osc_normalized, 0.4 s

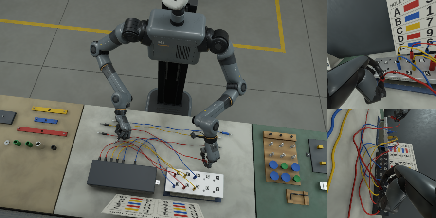R 537 -242 74, 63 -36 -69, 61 78 15, 2, tips 17 32 107, 25 56 110, 6 45 64, -14 43 56. L 624 228 133, 19 -18 -96, -82 -57 -6, 1, tips 16 -33 107, 25 -56 109, 6 -45 63, -14 -43 56. Base. Camera 965 22 1394, -44 -3 -90, -12 99 3

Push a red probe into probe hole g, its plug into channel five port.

[0.314, 0.328, -0.101, -0.011, 0.032, 0.593, 1.00, 0.000, 0.000, 0.000, 0.000, 0.000, 0.000, 0.000, 0.000, 0.000, 0.000, 0.000, 0.000, 0.362, 0.059, 0.061, -0.601, -0.172, 0.151, 1.00, 0.000, 0.000, 0.000, 0.000, 0.000, 0.000, 0.000, 0.000, 0.000, 0.000, 0.000, 0.000, 0.000, 0.000, 0.000]
